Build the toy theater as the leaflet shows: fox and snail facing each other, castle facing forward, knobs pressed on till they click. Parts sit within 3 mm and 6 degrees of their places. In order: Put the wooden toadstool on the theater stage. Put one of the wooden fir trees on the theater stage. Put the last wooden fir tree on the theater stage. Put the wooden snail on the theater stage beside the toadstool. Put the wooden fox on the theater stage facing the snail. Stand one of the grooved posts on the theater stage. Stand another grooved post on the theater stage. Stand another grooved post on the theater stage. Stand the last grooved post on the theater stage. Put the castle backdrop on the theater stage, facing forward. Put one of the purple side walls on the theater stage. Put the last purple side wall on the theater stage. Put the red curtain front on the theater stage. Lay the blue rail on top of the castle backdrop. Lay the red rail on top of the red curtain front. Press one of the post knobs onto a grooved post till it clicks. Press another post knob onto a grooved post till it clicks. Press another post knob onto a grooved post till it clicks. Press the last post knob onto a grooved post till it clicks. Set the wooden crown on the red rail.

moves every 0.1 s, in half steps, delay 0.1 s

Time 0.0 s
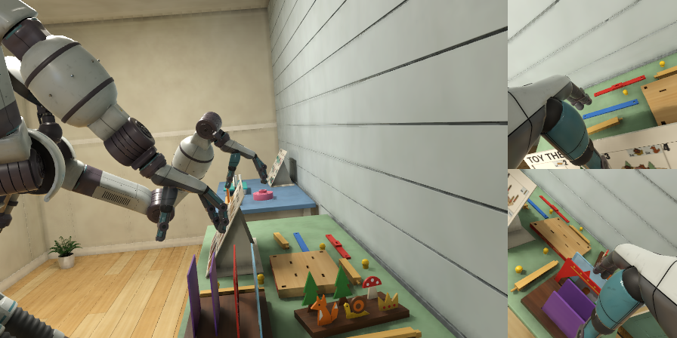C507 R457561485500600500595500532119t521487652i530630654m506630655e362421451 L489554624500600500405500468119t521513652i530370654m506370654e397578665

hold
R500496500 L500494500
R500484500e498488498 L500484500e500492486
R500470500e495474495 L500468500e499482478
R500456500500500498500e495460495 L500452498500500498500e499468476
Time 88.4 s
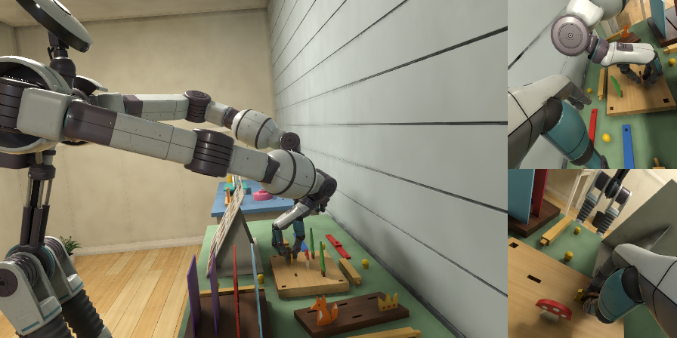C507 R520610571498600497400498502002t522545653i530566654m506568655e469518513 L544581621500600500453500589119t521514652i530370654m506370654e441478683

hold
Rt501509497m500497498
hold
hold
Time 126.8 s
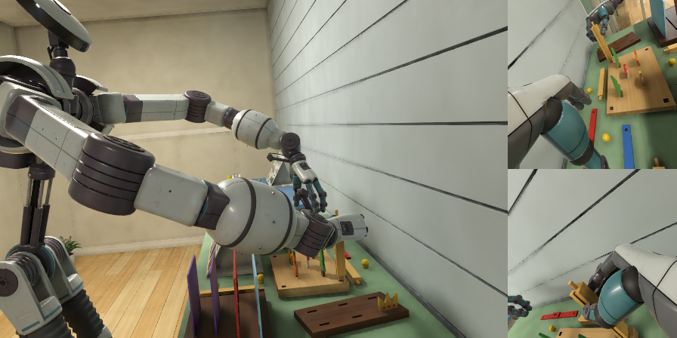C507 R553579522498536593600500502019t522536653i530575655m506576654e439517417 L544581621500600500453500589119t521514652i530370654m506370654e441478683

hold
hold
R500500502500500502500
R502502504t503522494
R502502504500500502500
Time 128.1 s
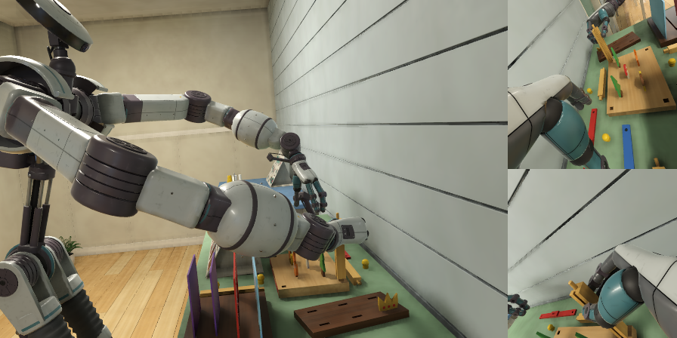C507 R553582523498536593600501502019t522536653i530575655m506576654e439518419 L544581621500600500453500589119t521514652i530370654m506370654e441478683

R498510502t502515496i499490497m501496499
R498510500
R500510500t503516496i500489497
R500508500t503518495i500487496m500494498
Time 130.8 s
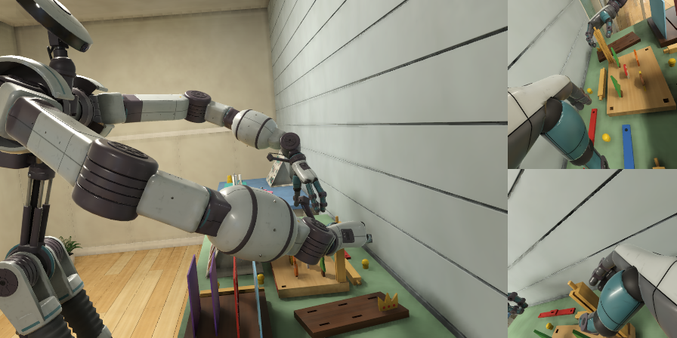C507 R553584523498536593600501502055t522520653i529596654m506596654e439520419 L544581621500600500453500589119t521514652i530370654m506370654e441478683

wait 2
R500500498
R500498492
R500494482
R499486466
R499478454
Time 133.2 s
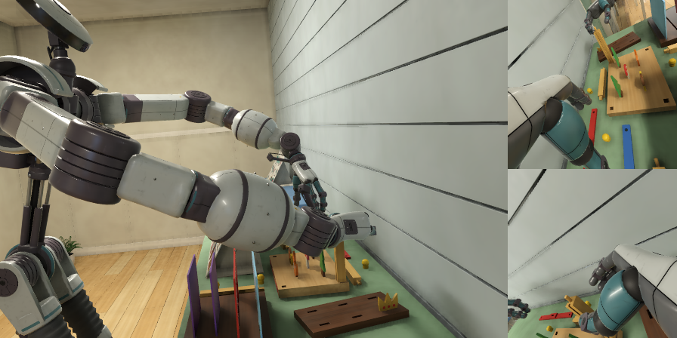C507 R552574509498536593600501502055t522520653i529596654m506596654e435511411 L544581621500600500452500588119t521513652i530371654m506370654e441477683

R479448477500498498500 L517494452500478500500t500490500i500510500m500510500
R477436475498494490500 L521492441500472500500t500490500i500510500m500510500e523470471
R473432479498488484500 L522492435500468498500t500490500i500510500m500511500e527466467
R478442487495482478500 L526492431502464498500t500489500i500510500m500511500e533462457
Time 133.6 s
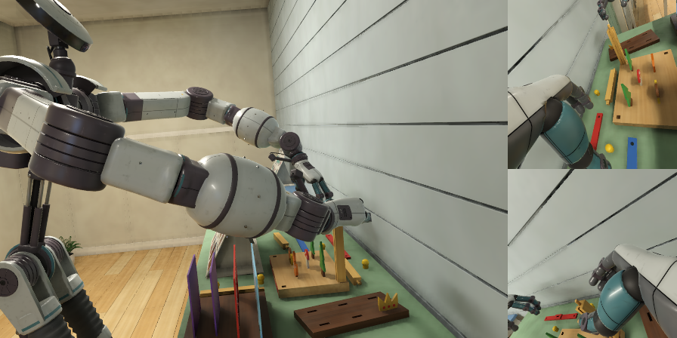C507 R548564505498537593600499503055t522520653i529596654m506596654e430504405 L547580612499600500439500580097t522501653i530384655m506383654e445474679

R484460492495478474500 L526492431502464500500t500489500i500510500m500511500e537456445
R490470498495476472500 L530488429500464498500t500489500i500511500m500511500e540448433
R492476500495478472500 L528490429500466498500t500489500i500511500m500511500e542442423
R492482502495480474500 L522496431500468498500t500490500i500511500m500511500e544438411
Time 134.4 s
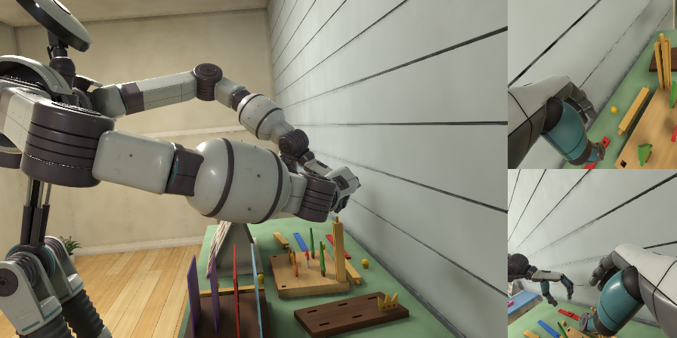C507 R542551503488547588589465531055t522520653i529596654m506596654e429503403 L557577584499600500410499543045t522476653i530410655m506410654e460457653

R492474504495476470500 L524524421500464498500t501489498i500512498m500507499e523578467
R492476502495476472500 L522534419500464498500t500499500i500501500m500502500e523596463
R490476500495478472500 L522538415502462498500t500496499i500502499m500502499e527594445
R488478500493478472500 L518550422502466498500t499503501i500495501m500499501
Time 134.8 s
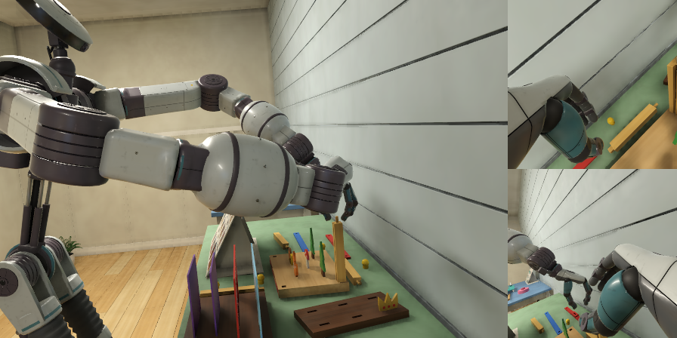C507 R539546504484553583574450546055t522520653i529596654m506596654e431503405 L561581569499600499402500520030t522467652i530419654m506415654e464470645

R486478502493478472500 L514558432502472498500
R486474502495478472500 L513564454500478498500
R488478504495480474500 L509568472500486500500i500499500e511550448
R490482504495480478500 L506568488
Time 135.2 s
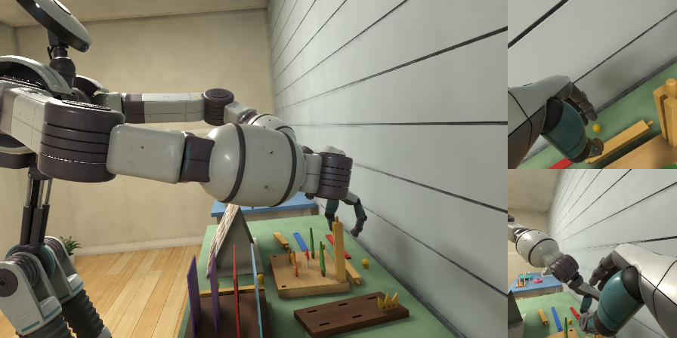C507 R537541504484560578555439558055t522520653i529596654m506596654e433502406 L565592555500600500400500499036t521470653i530414655m506414655e469484632

R492482502495482480500 L502562498
R492484500496486482500 L498554504
R492488502496488484500 L496546504e498526488
R492490502498490488500 L498532500500500498500
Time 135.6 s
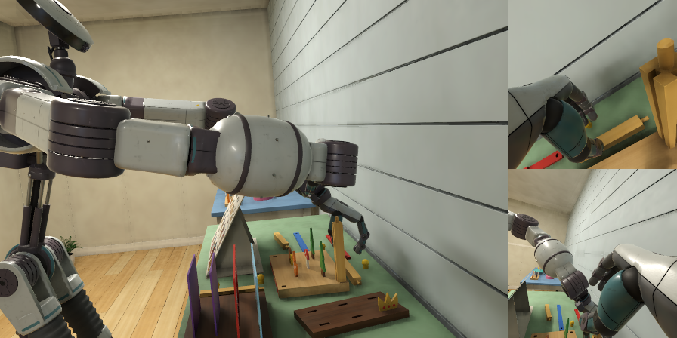C507 R535538504484565574538435565055t522520653i529596654m506596654e435501408 L565605554499600500400499496036t521471653i530414655m506414655e469493626

R494492502498492490500 L500522498e496524496
R496498500498494494500 L500516500
hold
hold
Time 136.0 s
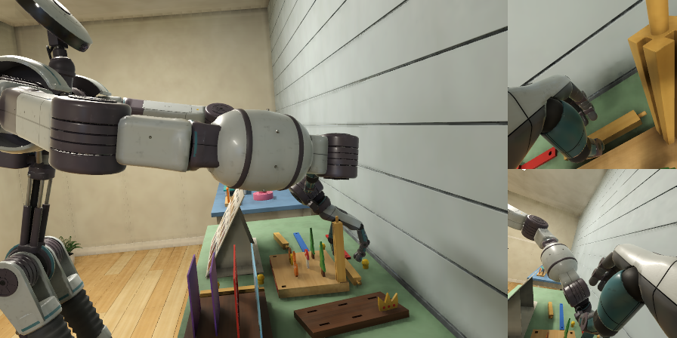C507 R533537504485567572529433568055t522520653i529596654m506596654e436500408 L565610554500600500400500496036t521471653i530414655m506414655e469498625

hold
hold
R500500500
hold
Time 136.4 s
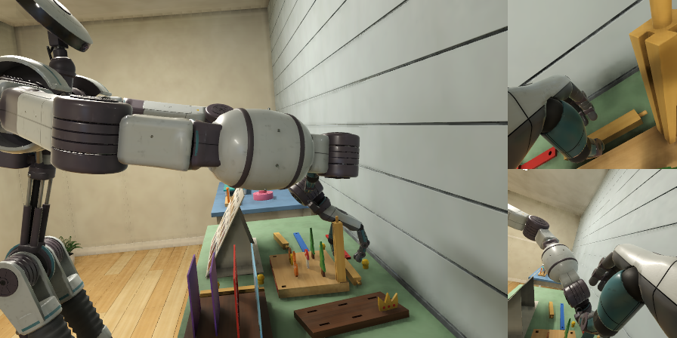C507 R533537504485568572529433569055t522520653i529596654m506596654e436500409 L565610554500600500400500496036t521471653i530414655m506414655e469498625

hold
R502500502
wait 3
L500502500t500497500i500502500m500503500
L500506498t500496499i500503499m500502499
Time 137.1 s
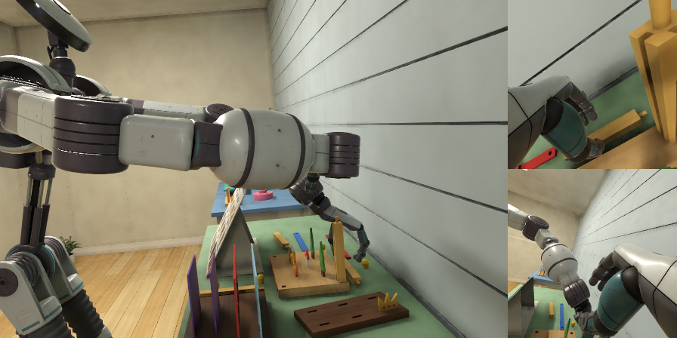C507 R534537504485568572529433569055t522520653i529596654m506596654e436500409 L565610554500600500400500496036t521471653i530414655m506414655e469498625

L500508498t500499500i500501500
L500510498502498500500t500496499i500502499m500502499
L500512500t501490498i500506499m500504499e496520500
L498514498t501483496i500511498m500506499
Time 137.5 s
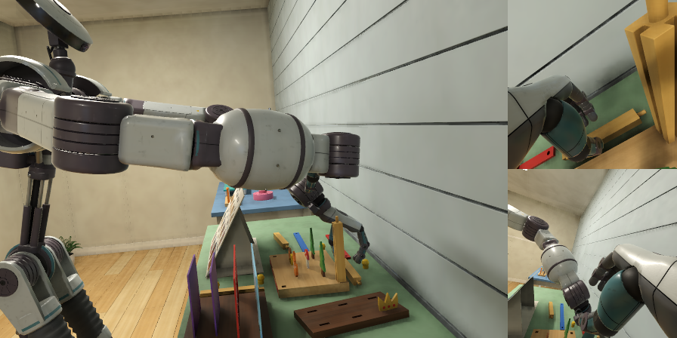C507 R534537504485568572529433569055t522520653i529596654m506596654e436500409 L565611554500600500400500496031t521468653i530416654m506416654e469499625

L500514502t500503501i500498501m500499501e494528508
L502508500i500495501
L500512500
L500514498
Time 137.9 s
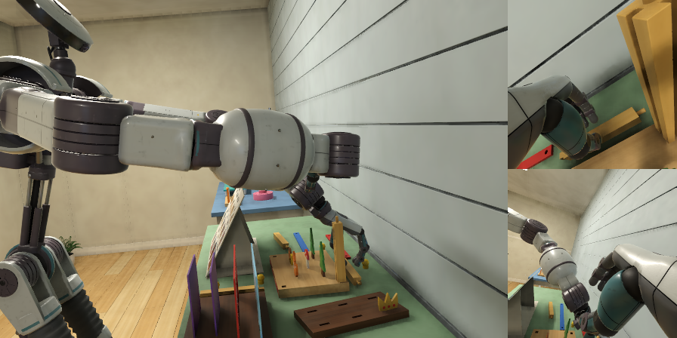C507 R534537504485568572529433569055t522520653i529596654m506596654e436500409 L565614554500600501400500495024t522463653i530419654m506418654e468503625

L500512498
L500512500
L500512500
L500514500
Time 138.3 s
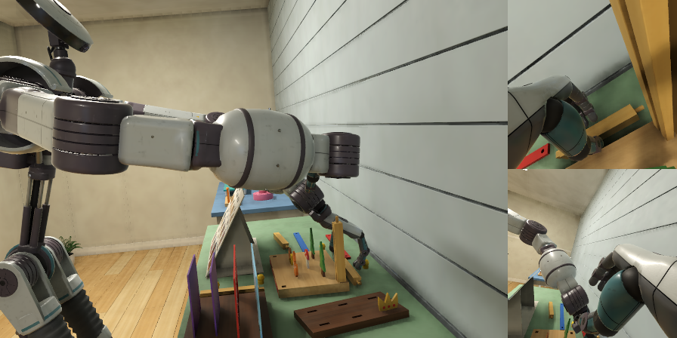C507 R534537504485568572529433569055t522520653i529596654m506596654e436500409 L565616553500600500400500496029t522466653i530417654m506417655e468505624

L498510500
L498496500t499503501
hold
Lt499505501
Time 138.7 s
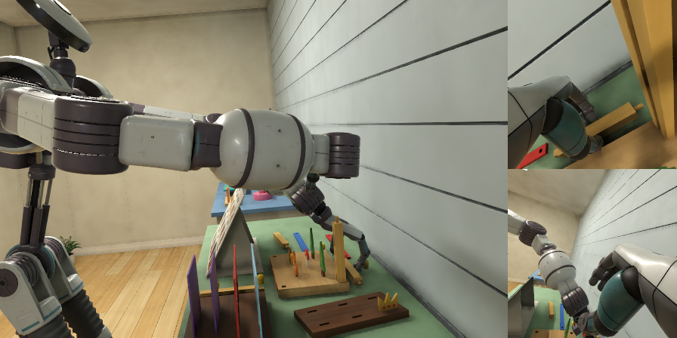C507 R534537504485568572529433569055t522520653i529596654m506596654e436500409 L565617553500600500400500495027t522464653i530417654m506417655e468506624

hold
Lt500504500
Lt500505500
L500500500
L502502502
L504502502
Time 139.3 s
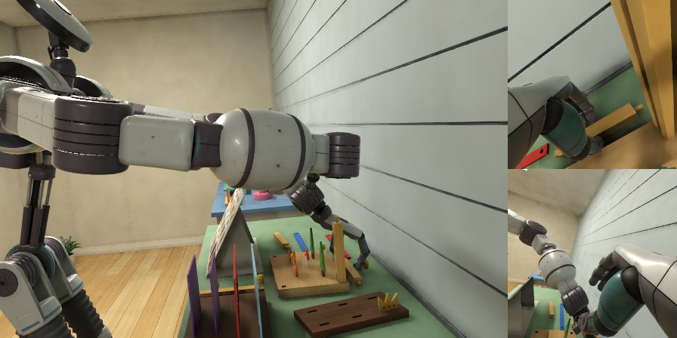C507 R534537504485568572529433569055t522520653i529596654m506596654e436500409 L565617553500600501400500496029t522466653i530417654m506417655e468506624

L504506502t499504501
L502508500t499504500
L502508500t499503500
L502506502t499502500
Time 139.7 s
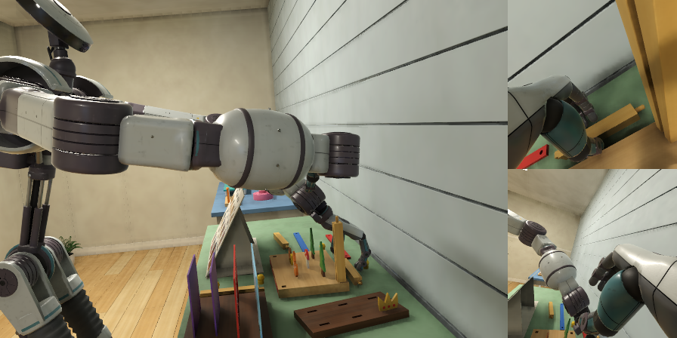C507 R534537504485568572529433569055t522520653i529596654m506596654e436500409 L566617553500600501400500496031t521469653i530417654m506417655e467507623

L502506502
hold
hold
L500502500t500501501
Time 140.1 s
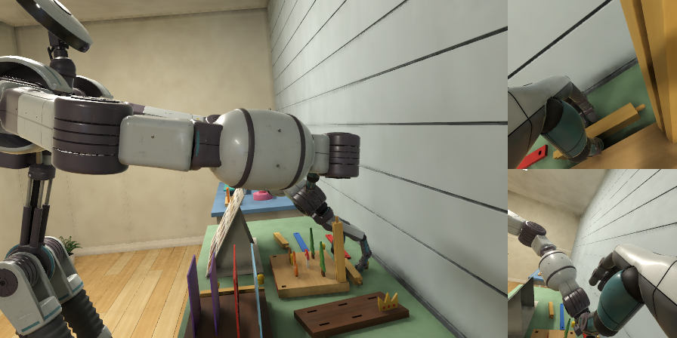C507 R534537504485568572529433569055t522520653i529596654m506596654e436500409 L567618554500600501400500495031t521469653i530417654m506417655e467507623

hold
Lt501500501
Lt501500500
Lt501497500m500502500
Lt500493500i500504501m500505500
Lm500506500
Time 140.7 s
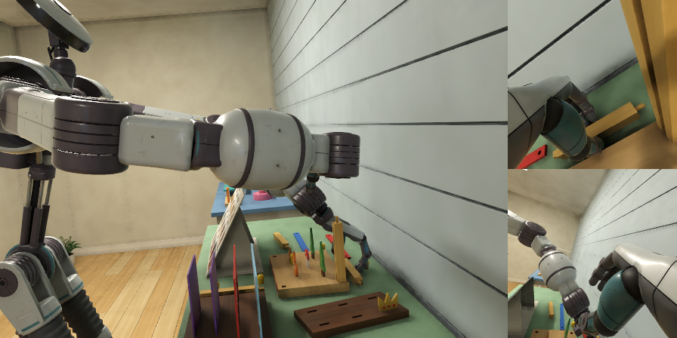C507 R534537504485568572529433569055t522520653i529596654m506596654e436500409 L567619554500600500400500496029t521467654i530417654m506418655e467508623

Lt500493499i500505500m500506500
Lt500498499i500506499m500501499
Li500507499m500500499
Lt501491498i500505499m500503499
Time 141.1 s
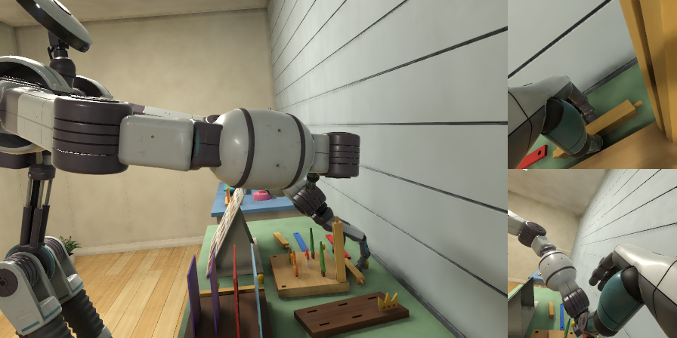C507 R534537504485568572529433569055t522520653i529596654m506596654e436500409 L567618554500600501400500496021t521464654i530422655m506422655e467508623

Lt502483496i500507498m500506499
Lt502478494i500510496m500507498
hold
Li499512496m500508497
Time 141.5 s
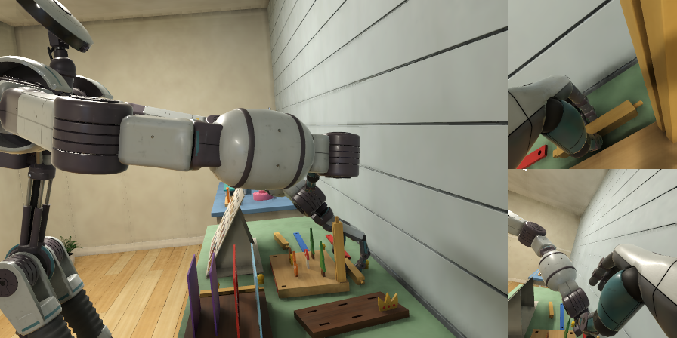C507 R534537504485568572529433569055t522520653i529596654m506596654e436500409 L567618554500600501400500496019t521462654i530423655m506423655e467508623

hold
hold
hold
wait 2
L500486500
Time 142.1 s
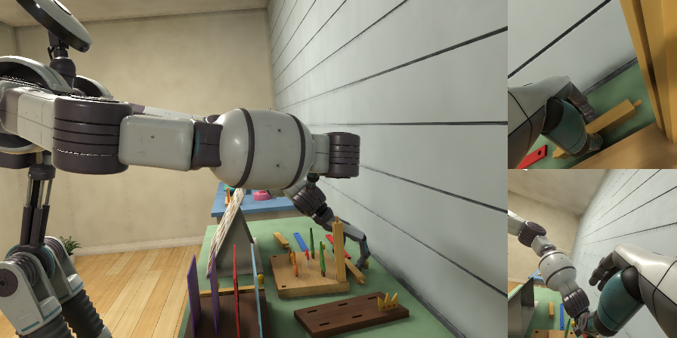C507 R534537504485568572529433569055t522520653i529596654m506596654e436500409 L567618554500600501400500496018t521462654i529423655m505423655e467508623

L502470500
L504450506e504466518
L502442512
L500428518496502500500
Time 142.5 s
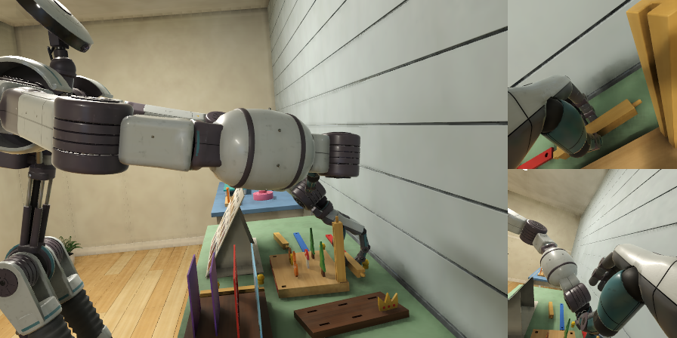C507 R534537504485568572529433569055t522520653i529596654m506596654e436500409 L567612554500600501400500496018t521462654i529423655m505423655e468504625

L495422524492504502500e495448556
L493418538486508502500
L491420546480512505500
L483424550474514505500e470460599
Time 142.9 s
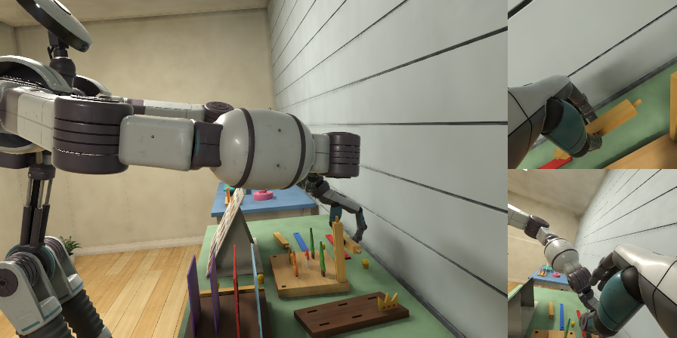C507 R534537504485567572529433569055t522520653i529596654m506596654e436500409 L566596559500600494400500499018t521462654i529423655m505423655e467494636

R500500504 L477420547470516505500
R496498516 L471418543468516507500
R493498528 L469422537468516507500
R491500540 L465434527468516507500e456488579
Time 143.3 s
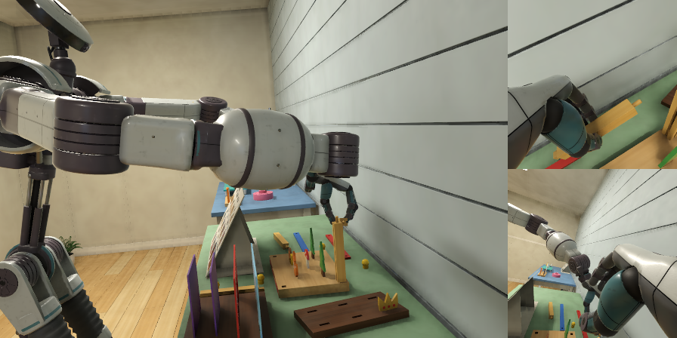C507 R533537506485568572529433569055t522520653i529596654m506596654e436500409 L561580568495597476401497510018t521462654i529423655m505423655e460487656

R491498542 L460444519468518507500t500481495m501508497
R493498544 L456454509466518507500
R495496544 L452460503466518507500
R495498548 L450466499468516507500
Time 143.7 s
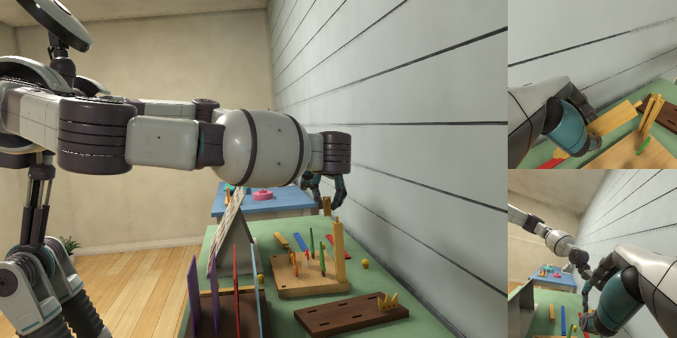C507 R532536515484568572529433569055t522520653i529596654m506596654e437501410 L553569570487589457403497522018t521462654i529423655m506423655e451487670

R493500548 L452466497470516505500
R491500548 L456468497472514505500
R491498546 L460472497474514505500e467546527
R489496544 L468476497476512505500
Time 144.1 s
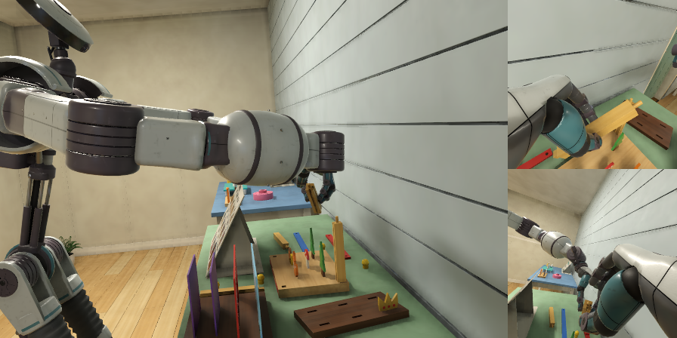C507 R531536525484568572529433569055t522520653i529596654m506596654e440501412 L543562569480579443405499533018t521462654i529423654m506423655e443496679

R489496544 L472480499478510505500
R489500546 L474488499482508504500
R489500548 L478490499486508502500
R491500546 L484490498488506502500
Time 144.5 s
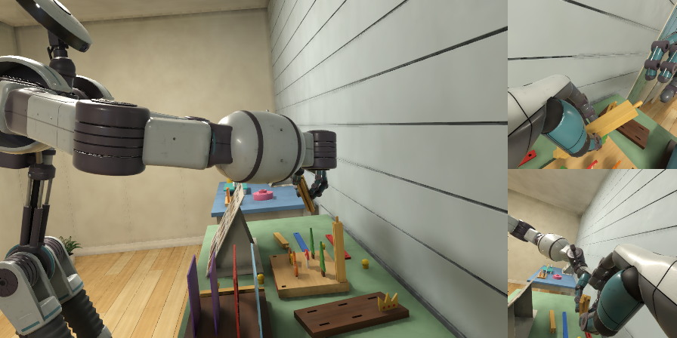C507 R528536534484568572529433569055t522520653i529596654m506596654e441502414 L537558568474571434408502539018t521462654i529423654m506423655e438503683

R491500544 L488492500492504502500
R493500540
R495498536502500500500 L498498500498502500500
R497500526
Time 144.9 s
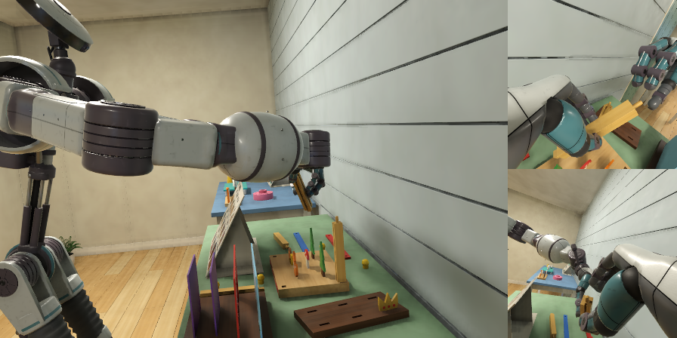C507 R527536543484568572529433569055t522520653i529596654m506596654e444502417 L535556568472568432409503541018t521462654i529423654m506423655e436506684

R497502520
R498500510
hold
hold
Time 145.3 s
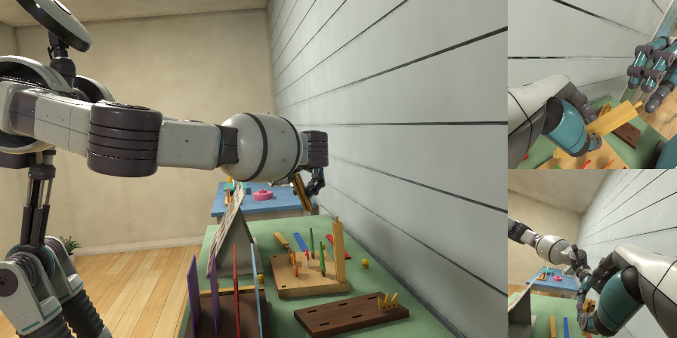C507 R526536546484567572529433568055t522520653i529596654m506596654e445503419 L535556568471567432409503541018t521462654i529423654m506423655e436507684

hold
Lt501481494i500511497m501508496
R500504504t500504500i501497500m500497500
R498508512498500498500t500506500i501495500m500495500
R498512518496500496500m500495500
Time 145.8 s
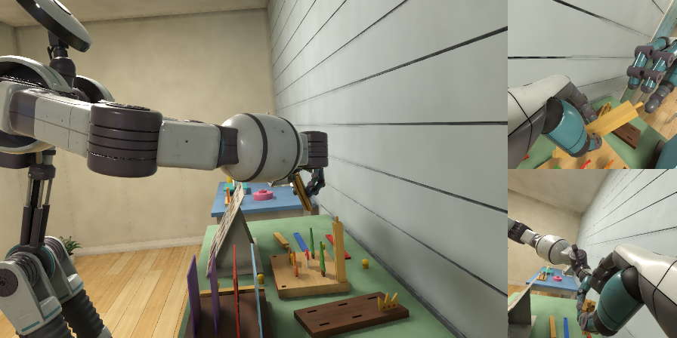C507 R526536547484567572529433568052t522522653i530595654m506594654e445503419 L535556568471567432409503541018t521462654i529423655m506423654e436507684

R501514522496498494500t500504500i500495500m500495500
R505516522496498494500t500503500i500495500m500496500
R504516518t500501500i500499500m500499500
R506516516498500498500t500507499i500496499m500498499
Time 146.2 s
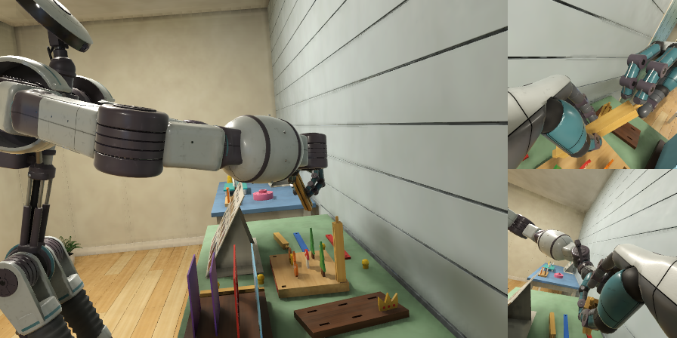C507 R527539551486570570526434570041t522527653i530588654m506588654e447504421 L535557568471567432409503541018t521462654i529423655m506423654e436507684

R506518514t500501500i500499500m500499500
R508520514t500504500i500497500m500498500
R508520512t500510498i500492499m500496499
R506518514t500499500i500501500m500500501
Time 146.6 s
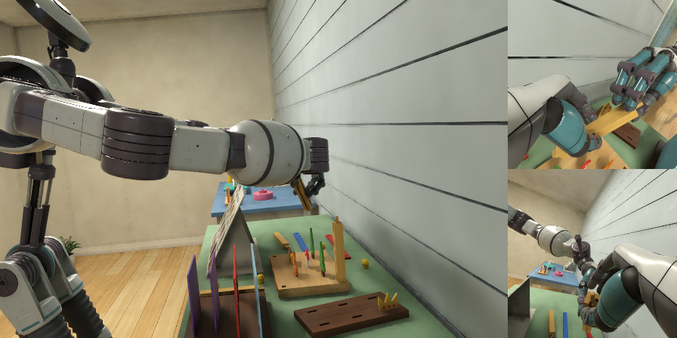C507 R528543554486570570525434571035t522531653i530586654m506587654e449505424 L535556568471567432409503541018t521462654i529423655m506423654e436507684

R504512512m500501501
R502508508t499493502m500502501
Rt500497501
hold
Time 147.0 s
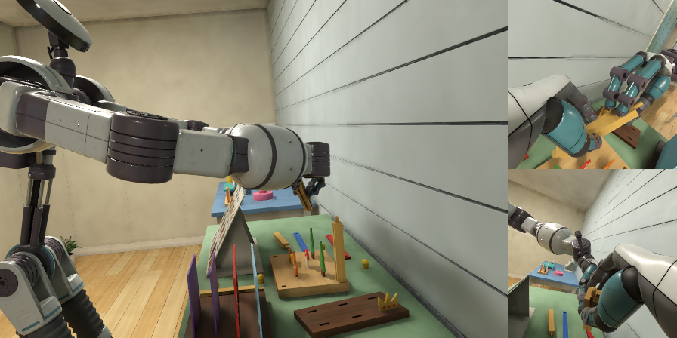C507 R529545556486570570525434571038t521529653i530587654m506587655e450507426 L535556568471567432409503541018t521462654i529423655m506423654e436507684

hold
Rt500503500i500499501m500498500
Rt500506500i500496501m500494500
Ri500495500
Rt500505500i500493500m500494500
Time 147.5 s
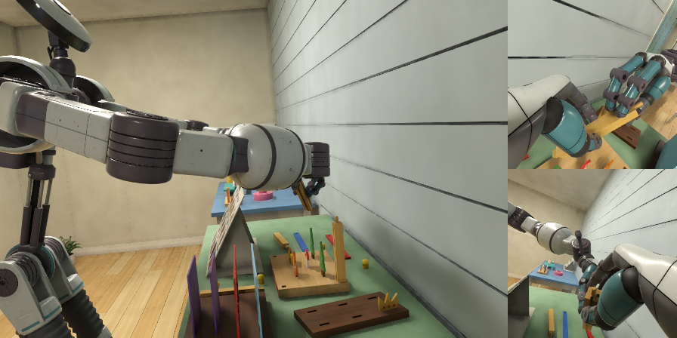C507 R529545556486570570525434571031t522533653i530585655m506583655e450507426 L535557568471567432409503541018t521462654i529423655m506423654e436507684

Rt500504500i500493500m500494500
Rt500504500i500494500m500494500
Rt500501500i500493500m500494500
Rt500503499i500497499m500499499
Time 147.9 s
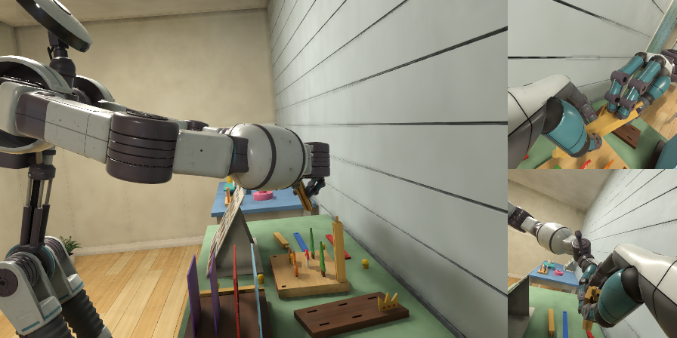C507 R529545556486570570525434571021t522536654i530578655m506577655e450507426 L535556568471567432409503541018t521462654i529423655m506423654e436507684

Rt500510497i500494498m500498498
Rt501517496i499492497m500497498
Rt501517495i499490497m500495498
hold
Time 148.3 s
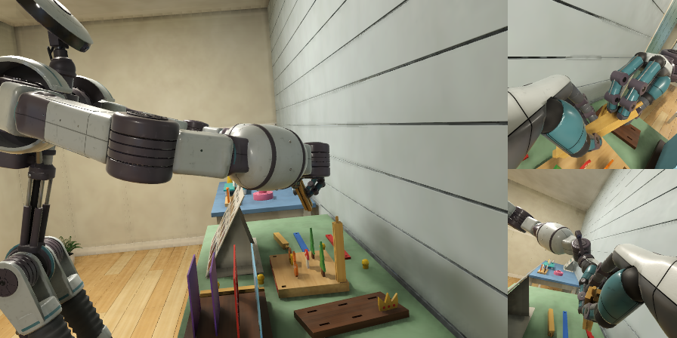C507 R529545556486570570525434571019t521537653i530577655m506577654e450507426 L535556568471567432409503541018t521462654i529423655m506423654e436507684

Ri500489497m500494498
Rt502515496
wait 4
Lt501490497i500505498m500505498
Lt499500500i500501500m500501500
Lt500501500i500499500m500499500
Li500499500
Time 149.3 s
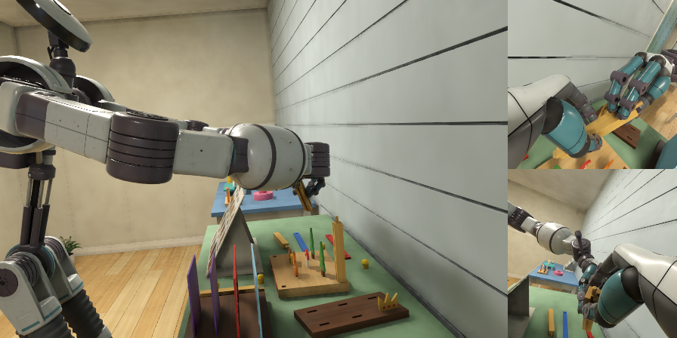C507 R529545556486570570525434571019t521537653i530577655m505576655e450507426 L535557568471567432409503541021t521464654i529422655m506422655e436507684

Lt500500499i500499500m500499500
Li500499500m500499500
Lt500505500i500495500m500495500
Lt500509500i500492500m500491500
Lt501510500i500490500m500489500
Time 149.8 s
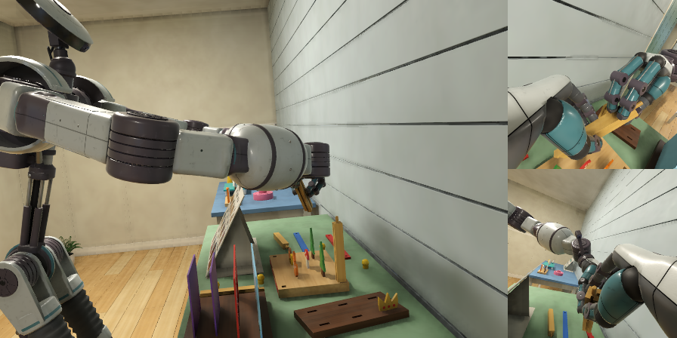C507 R529545556486570570525434571019t522537653i530577655m505576654e450507426 L535556568471567432409503541025t521465653i529420655m506420655e436507684

Lt501509500i500490500m500489500
Lm500494500
Lt500503500
hold
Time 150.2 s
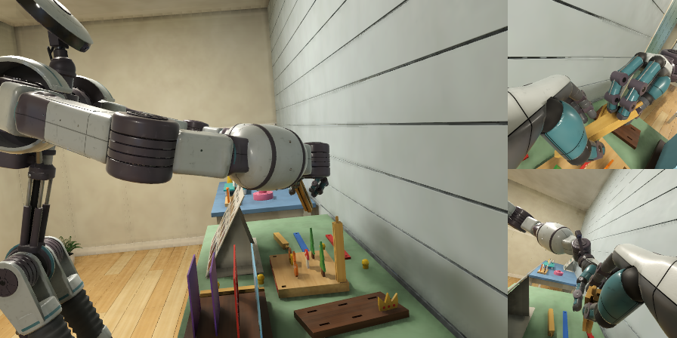C507 R529545556486570570525434571019t522537653i530577655m505576654e450507426 L535556568471567432409503541049t521476653i529408655m506407655e436507684

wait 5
L500496502
L502490508
L508480518
L513472528e498484508
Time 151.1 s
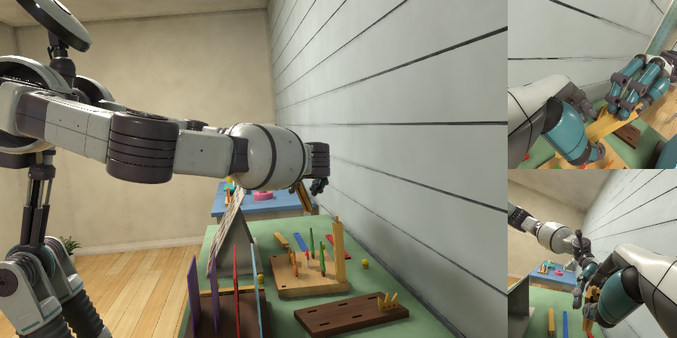C507 R529545556486570570525434571019t522537653i530577655m505576654e450507426 L535555569471567432409503541050t521477653i529407655m506407655e436506684

L513466540500498498500
L511462552502498496500
L506462564504494490500
L498466570505490480500e453472549
